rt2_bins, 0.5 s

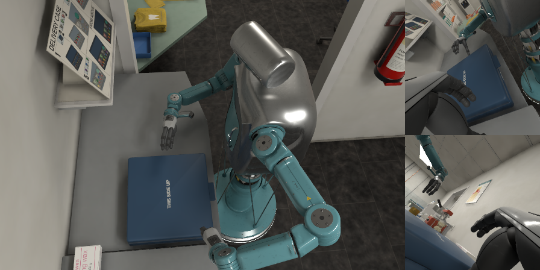R 391 28 97, 12 82 -57, 19 54 82, 88, tips 15 -4 124, 21 98 125, 4 99 126. L 239 491 209, 0 0 -100, -38 93 0, 63, tips 15 -8 124, 21 -86 125, 4 -86 126. Base. Camera 337 839 1454, -6 -54 -84, -100 5 4

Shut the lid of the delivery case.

0 125 82 159 107 125 114 0 128 126 128 128 131 127 128 130 128 125 133 138 128 128 128 0 129 139 127 128 117 127 128 116 128 128 128 128
